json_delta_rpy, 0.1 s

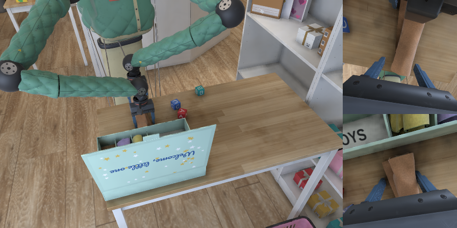R 558 -100 18, 10 -2 -99, -16 -99 0, 78. L 417 -78 60, 10 -1 -99, -15 -99 0, 78. Base. Camera 1492 -335 962, -67 28 -68, 42 91 -4

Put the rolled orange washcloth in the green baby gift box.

{"left": {"position": {"x": -0.4, "y": -1.4, "z": -2.5}}}
